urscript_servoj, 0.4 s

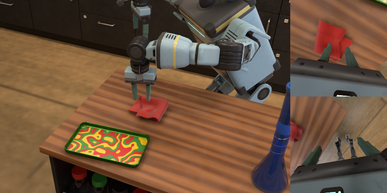R joints 151 7 -87 80 -61 101 -104, 459 20 205, 0 0 -100, 0 -100 0, 110. L joints -30 135 65 86 -70 91 93, 560 314 75, -4 4 -100, 83 -56 -6, 40. Torso joints 343. Camera 965 1403 891, -29 -76 -57, -94 35 1
servoj([2.6417, 0.1288, -1.5226, 1.4034, -1.0727, 1.7576, -1.8067]) # right
rq_move(0) # right
servoj([-0.5169, 2.3643, 1.1260, 1.5059, -1.2227, 1.5838, 1.6168]) # left
rq_move(162) # left
set_torso([0.343])

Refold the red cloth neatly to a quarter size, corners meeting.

servoj([2.6422, 0.1279, -1.5225, 1.4032, -1.0726, 1.7578, -1.8063]) # right
servoj([-0.4851, 2.3029, 1.1350, 1.5735, -1.2335, 1.5427, 1.6311]) # left
